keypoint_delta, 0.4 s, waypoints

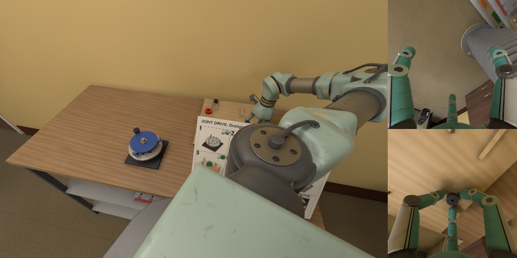R 299 582 531, 0 100 0, 99 0 -13, 36, tips 0 -26 147, 23 13 147, -23 13 146. L -429 241 -157, 0 100 0, 53 0 85, 142, tips 0 82 147, 71 -41 147, -71 -41 147. Base. Head -58 48. Camera 625, 0 74 67, 100 0 0

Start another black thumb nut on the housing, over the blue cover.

R500504500504499500495499501t500503500i497499500m502498500 L500500500500500500500500500 B500500500 E500500
